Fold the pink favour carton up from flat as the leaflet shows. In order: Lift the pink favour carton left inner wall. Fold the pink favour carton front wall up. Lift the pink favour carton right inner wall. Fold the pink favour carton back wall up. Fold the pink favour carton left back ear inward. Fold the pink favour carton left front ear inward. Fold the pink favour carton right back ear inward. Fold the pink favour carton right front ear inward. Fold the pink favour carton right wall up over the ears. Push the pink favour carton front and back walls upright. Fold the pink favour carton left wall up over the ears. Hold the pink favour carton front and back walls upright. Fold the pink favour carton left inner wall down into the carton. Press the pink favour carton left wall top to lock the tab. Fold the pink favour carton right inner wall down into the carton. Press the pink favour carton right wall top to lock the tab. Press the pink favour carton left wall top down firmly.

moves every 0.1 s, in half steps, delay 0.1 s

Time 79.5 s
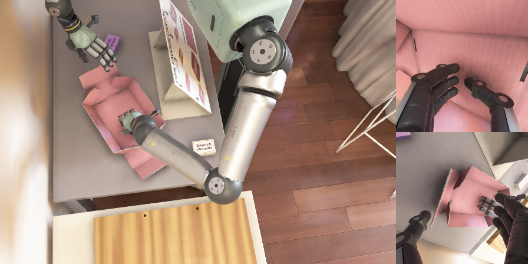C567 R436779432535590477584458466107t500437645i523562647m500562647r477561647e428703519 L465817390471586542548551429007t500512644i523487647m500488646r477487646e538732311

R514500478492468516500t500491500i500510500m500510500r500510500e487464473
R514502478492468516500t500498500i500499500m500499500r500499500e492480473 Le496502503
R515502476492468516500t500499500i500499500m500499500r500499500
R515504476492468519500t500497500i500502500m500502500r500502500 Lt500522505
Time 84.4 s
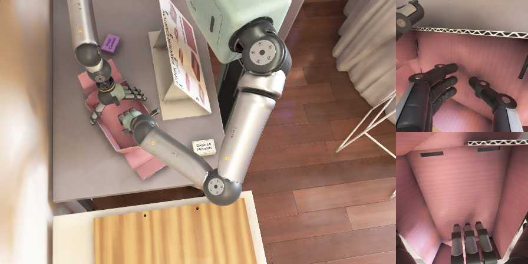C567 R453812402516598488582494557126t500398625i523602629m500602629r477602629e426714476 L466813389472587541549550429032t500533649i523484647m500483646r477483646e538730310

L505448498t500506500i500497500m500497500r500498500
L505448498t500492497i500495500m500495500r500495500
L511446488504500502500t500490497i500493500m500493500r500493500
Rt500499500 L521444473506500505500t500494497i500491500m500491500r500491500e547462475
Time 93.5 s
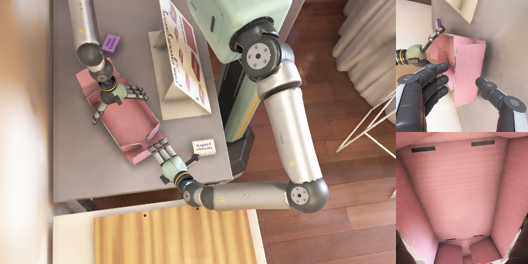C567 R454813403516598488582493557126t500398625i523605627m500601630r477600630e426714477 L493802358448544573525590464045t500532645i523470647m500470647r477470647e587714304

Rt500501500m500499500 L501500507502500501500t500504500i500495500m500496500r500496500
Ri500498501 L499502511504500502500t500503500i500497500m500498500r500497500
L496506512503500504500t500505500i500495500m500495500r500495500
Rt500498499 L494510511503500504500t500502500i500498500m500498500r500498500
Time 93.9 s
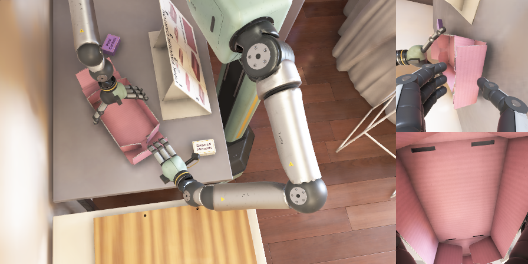C567 R454813403516598488582493557126t500399625i523602629m500600630r477600630e426714477 L492804360447541574524591466053t500536645i523465647m500466647r477465647e586715304

L494512511504500502500t500505500i500495500m500495500r500495500
L493514512505500503500t500502500i500498500m500498500r500498500
L493514514t500505500i500495500m500495500r500495500
L491514518501500503500t500508500i500493500m500493500r500493500
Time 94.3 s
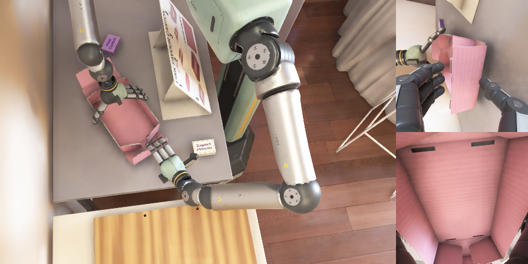C567 R454813403516598488582493557126t500398625i523602629m500600630r477600630e426714477 L491806362447538575522592469058t500539645i523462647m500463647r477462647e583719305

L488512519t500510500i500490500m500490500r500490500
Ri500501499 L486508522t500509500
Rt500499500 L483502523
L483500527
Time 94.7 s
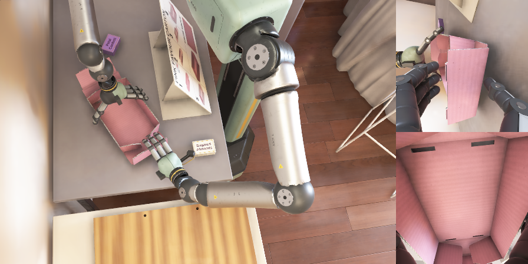C567 R454813403516598488582493557126t500397624i523602629m500600630r477600630e426714477 L488808366446538575521593469077t500548645i523453647m500454647r477453647e580722305

L482498529
L485492524m500499500r500499500
Rt500501501 L488486519
Rt500502501i500502499 L492480516
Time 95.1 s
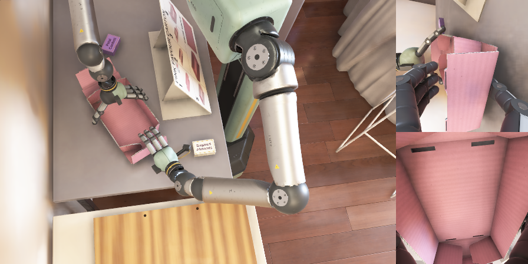C567 R454813403516598488582493557126t500396624i523602629m500600630r477600630e426714477 L484807371446538575522592469081t500551645i523453647m500453647r477453647e579724305

L493478514
Rt500502501m500501499 L494478515502500501500
Ri500498501 L497478519t500497500
L497484519t500495500e495494497
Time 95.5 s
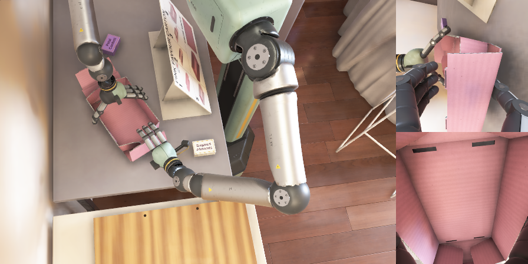C567 R454812403516598488581493558126t500398625i523605626m500602629r477601630e426714477 L484804373446538575522592469084t500554644i523453647m500453647r477452647e579723305

Ri500497502 Lt500493501
R504504500i500498501m500499501 L498494508t500491501
Ri500498501r500498502 L499494506502500501500t500490501
Lt500489501
Lt500488501
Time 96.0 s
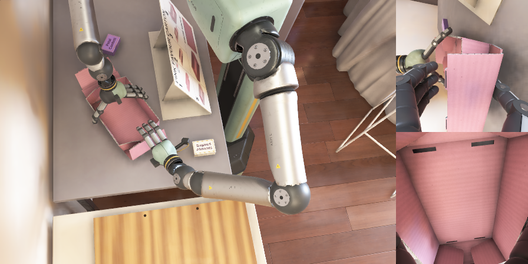C567 R454812403516598488581493558126t500398625i523602628m500602628r477602629e426713477 L484803374446538575522592469084t500555644i523453647m500453647r477452647e579722305

R504504500m500498502r500497503 Lt500488501
R504500500r500496503 Lt500487501
R504498500m500497502 Lt500487500
R503494499m500497503r500496503
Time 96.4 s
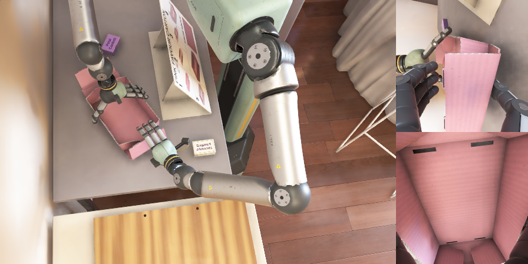C567 R454811403516598488581493558126t500398625i523602629m500602629r477601630e426713478 L484803374446538575522592469080t500550645i523453647m500453647r477452647e579722305

hold
R504500500m500497502
Ri500501499m500497502
R504502500i500502498r500497502 Lt500495500
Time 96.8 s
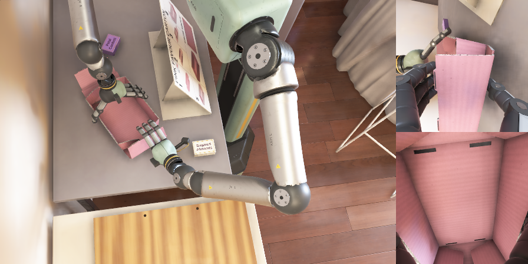C567 R454810403516598488581493558126t500398625i523601630m500601630r477600630e426713478 L484803374446538575522593469076t500546645i523453647m500453647r477452647e579722305

Lt500496500
Rt500499500i500502498 L502502501t500497500
L505510496500498500500t500498500
Ri500503497 L508518489t500499500
Rt500501501r500498502 L510522485
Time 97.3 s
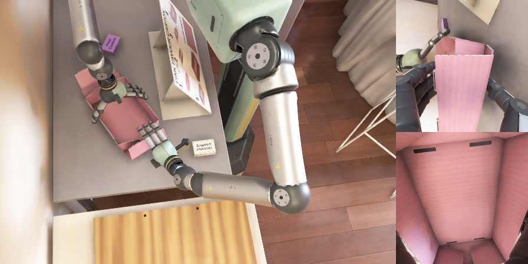C567 R454811403516598488582493557126t500396624i523600630m500600631r477599632e426713477 L485805372446538575522593470075t500545645i523453647m500453647r477452647e579722305

Ri500504496m500499500 L512520486t500501500
Ri500503497m500501499r500501499 L511514488t500503500
Rt500501501i500503498r500502498 L508506493t500504500
Rt500501501i500503498m500502499
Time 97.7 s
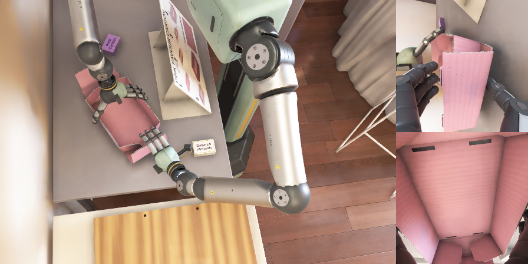C567 R454811403516598488582493557126t500397625i523601630m500600630r477599631e426713477 L486808369445538575522593470077t500547645i523453647m500453647r477452647e579723305

hold
Rt500501501
Lt500501500
hold
R501498503 L498498504
R501496503499500502500 L495498506
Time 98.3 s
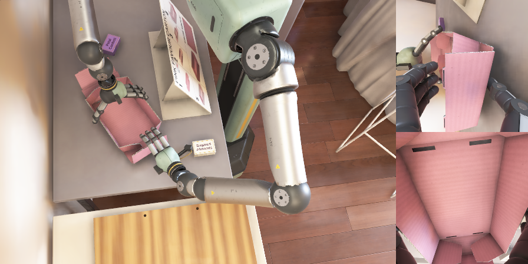C567 R454811403516598488582493557126t500397625i523603628m500601629r477600630e426713477 L486808369445538575523593470079t500549645i523453647m500453647r477452647e579723305

R501494503496500503500t500501500 L491496509
L492492511
L493488512
L494486511
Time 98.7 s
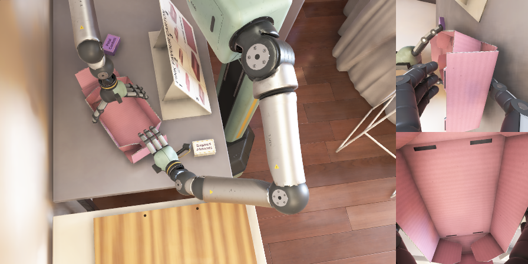C567 R454810403515598487582495557126t500398625i523603628m500601629r477600630e426713478 L484807371446538575523593469080t500550645i523453647m500453647r477452647e578723305

Ri500499501 L495486509
L494484511
L494482511
Ri500498501m500499501 L493484512
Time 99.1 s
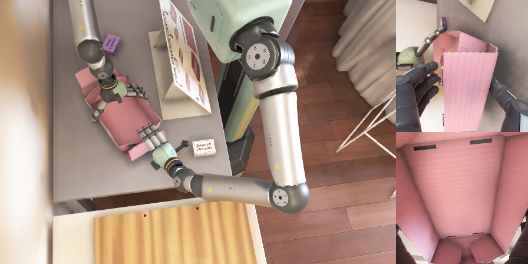C567 R454810403515598487582495558126t500398625i523603628m500602629r477600630e426713478 L483804373445538575523592469081t500551645i523453647m500453647r477452647e579722305

Rt500499500 L494488511
Rm500498501r500500501
hold
Rm500499500 Lt500497501
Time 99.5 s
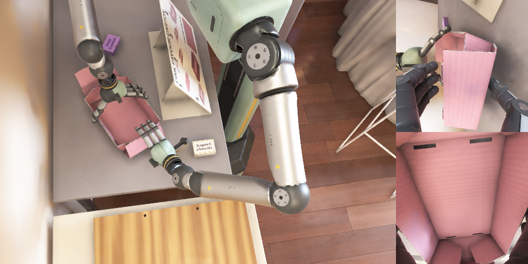C567 R454810403515598487582495557126t500396624i523601629m500601630r477601630e426712478 L483803374446538575523592469081t500551645i523453647m500453647r477452647e579722305

Rt500502501 L500498504
Ri500501499 Lt500496501
Rm500501499 L498498504t500497500
Rm500502499 L495500504t500493500i500502500m500502500r500502500
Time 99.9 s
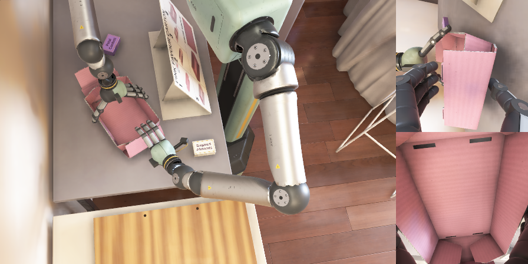C567 R454810403516598487582495557126t500398625i523601629m500599630r477601631e426712478 L483803374446538575523592469081t500551645i523453647m500453647r477452647e578722305

Ri500502499 L492500507501502503500t500484499i500506500m500506500r500507500
L491498509t500473497i500513499m500512499r500513499
Ri500501499 L493498510500500500500t500474496i500512499m500512499r500512499
Ri500499501 L494496511t500478496i500510499m500510499r500509499
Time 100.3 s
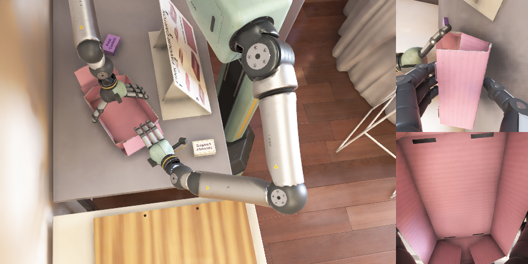C567 R454810403515598487582495557126t500398625i523604627m500603628r477602630e426712478 L481803374446538575522593469057t500536644i523460646m500462646r477462646e577723305

Ri500498501m500498501r500498501 Lt500508500i500498500m500496500r500495500
Ri500498501 L498494508t500511501i500496501m500493501r500493501
Ri500498501m500497502r500497501 Lt500512501m500492501r500492501
Rm500499501r500498501 Lt500508500i500498500m500497500r500497500
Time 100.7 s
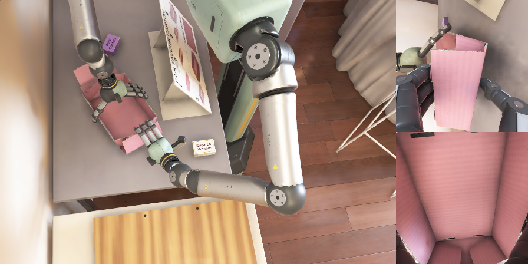C567 R454810403515598487582495557126t500398625i523601629m500600630r477600630e426713478 L480803375446538575522593469066t500543645i523459647m500459647r477458647e577724305

Rr500501500 Lt500505500r500500499
Ri500502499r500501500 Lt500502500
Rt500499500i500502498m500501500 Lt500499500r500501500
Lt500497500
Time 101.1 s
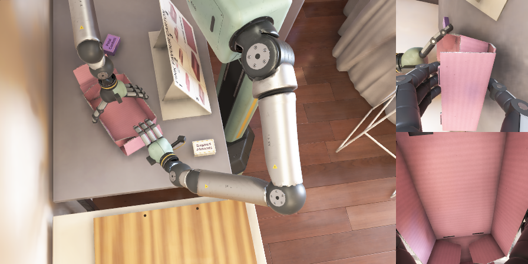C567 R454810403515598487582495557126t500398625i523603628m500601630r477600631e426713478 L480803376446538575522593469074t500549645i523458647m500458647r477458646e577724305

Lt500496500
Rt500501501m500499500 Lt500495500
R498496504i500502498 L500500500t500498500i500498500m500498500r500497500
R494480508i500503498 L501504498
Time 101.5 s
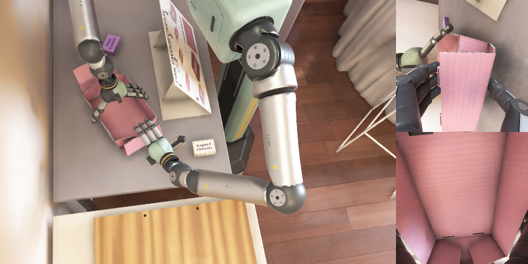C567 R454810403515598487582495557126t500396624i523601630m500601630r477600631e426712478 L480803375446538575522593469072t500547645i523458647m500458647r477458647e577724305

R491468513500498500500i500501500m500499500r500500499 L505508496500502500500i500497500m500497500r500497500
R492470511m500495503r500497501 L505510496t500502500i500495500m500495500r500496500
R494480508i500499501m500493504r500494503 L505512494i500496500m500496500
R496488507m500494503r500492505 L505518494t500502500
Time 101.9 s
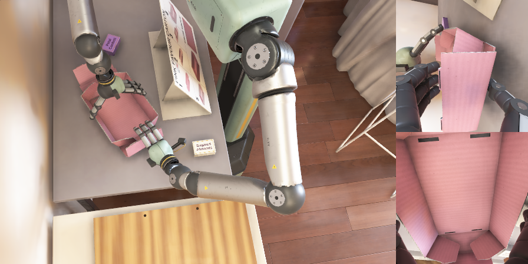C567 R452804405515598487581495558126t500397625i523602629m500596633r477597632e425709481 L481805374446537576522593469078t500548645i523453647m500453647r477453647e576724305

R496490507m500494504 L505520494
R496490507m500492506r500493505 L505512498t500501500
R496490507m500490507r500491506 L504502502
R498490508m500489508r500489507
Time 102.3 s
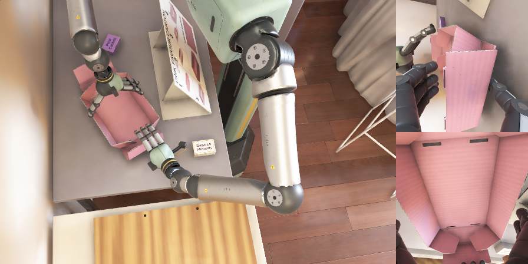C567 R451802406515598487581495558126t500397625i523602629m500587639r477588638e424708482 L482808373446537576522593470079t500549645i523452647m500452647r477452647e576726305

R498492508m500488507r500489507
R495498509m500488506r500488507
R495506509m500488504r500488505
R497518510m500489502r500488503e500502500
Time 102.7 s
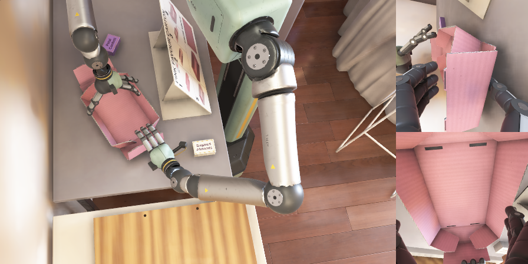C567 R450802407515598487581495558126t500397625i523602629m500575646r477577645e424708484 L482808373446537576522593469079t500549645i523452647m500452647r477452647e576726305

R497530510r500489501
R495536509m500493500r500490500
R495540509m500492500r500490500
R495544509m500490500r500491500
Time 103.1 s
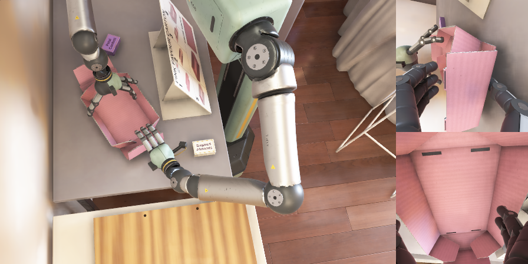C567 R449809408515598487581495558126t500397624i523602629m500564647r477562647e425710484 L482808373446538576522593469079t500549645i523452647m500452647r477452647e576726305

R500550513t500508507i500495504m500498501r500499501
R500546509t500512509i500493505m500498501r500499501 L501498503500502500500
R499532502t500512509i500493505m500499501r500499501 L501498503
R502516501t500508505r500498500
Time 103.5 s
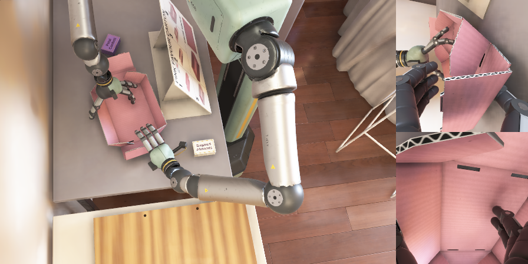C567 R449818409515598487581495558126t500403630i523598632m500559648r477558648e426716484 L482808373447538576522593469080t500550645i523452647m500452647r477452647e576726305

R504508505t500502502i500499500m500501500r500501499
Rr500502499
Ri500501499m500499500
Rt500501501
